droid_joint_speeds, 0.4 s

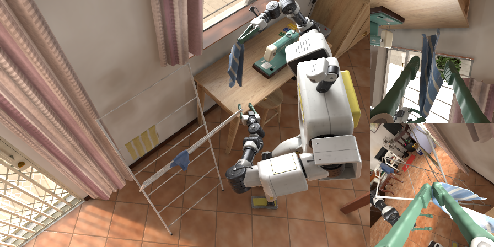R joints -20 62 83 129 -70 30 117, 395 -470 1326, 69 59 -41, 35 -78 -52, 2. L joints 84 11 -119 115 18 -32 -120, 326 -214 1026, 19 -92 -34, 98 20 0, 50. Torso joints 538. Camera 554 772 2408, 8 -51 -85, -99 -10 -4

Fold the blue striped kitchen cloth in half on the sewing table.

[0.15, 0.52, -0.17, -0.12, 0.18, 0.55, 0.30, 1.00, 0.00, 0.00, 0.00, 0.00, 0.00, 0.00, 0.00, 0.60, 0.000]
